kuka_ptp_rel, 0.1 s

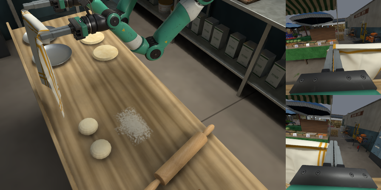R joints -11 34 110 -17 -53 -170, 598 -135 423, 100 -3 3, -3 -100 0, 1. L joints -14 34 109 -17 -52 -170, 598 112 422, 100 0 3, 0 -100 0, 2. Torso joints 345. Base. Camera 665 839 825, -36 -59 -72, -85 53 0

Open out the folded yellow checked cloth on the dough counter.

R: GRIP(1.1)
L: GRIP(5.0)
